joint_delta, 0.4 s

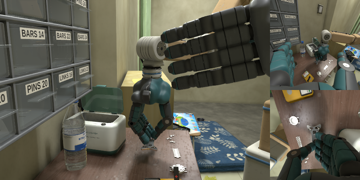R joints 32 6 65 7 -96 58, 571 -224 79, -2 -1 -100, 63 -78 -1, 0, tips 0 -10 180, 43 11 183, 14 11 183, -14 11 183, -43 11 183. L joints 41 13 59 89 -84 16, 639 14 342, 6 -97 -24, -99 -9 10, 156, tips 0 97 180, 43 -93 183, 14 -93 183, -14 -93 183, -43 -93 183. Torso joints 648. Camera 1038 292 361, -60 -77 -20, -79 61 0

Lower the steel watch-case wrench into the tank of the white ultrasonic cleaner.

R464486599465483408500t500518491i500493497m500493497r500493497l500493497
